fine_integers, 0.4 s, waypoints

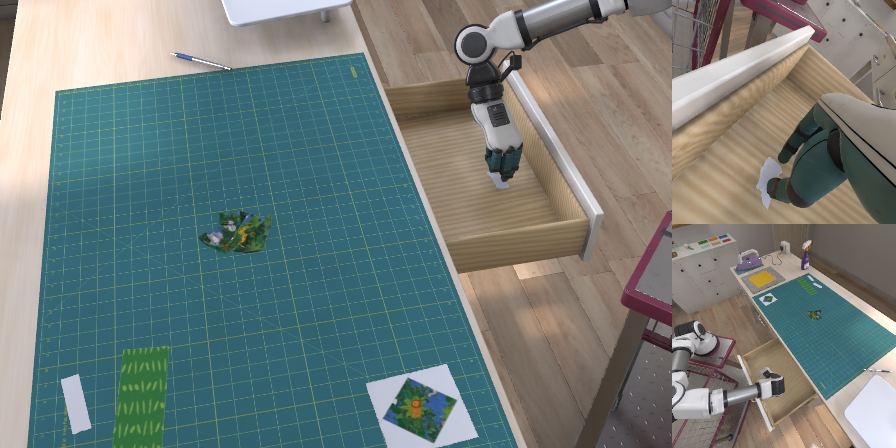R 163 -562 811, 2 1 -100, 59 81 2, 10, tips 15 29 124, 16 64 125, 6 44 75, -10 40 67. Camera 1279 -161 1832, -58 -40 -71, -56 83 -2
16346,-56174,81058,9689,29771,282,957,1543,2915,12418,1561,6394,12528,628,4350,7475,-1000,4024,6652

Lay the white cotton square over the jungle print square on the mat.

16396,-56219,79730,9691,29773,277,952,1534,2967,12407,1548,6431,12534,620,4364,7440,-1002,3996,6616
